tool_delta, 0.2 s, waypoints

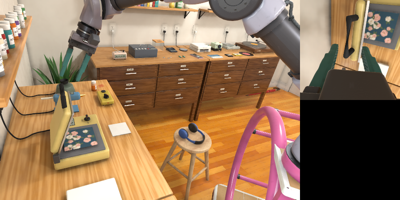R -241 283 639, -38 91 -17, 84 41 36, 42. Camera 618, 4 48 87, 100 -9 0

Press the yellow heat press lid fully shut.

R501499510500500500500
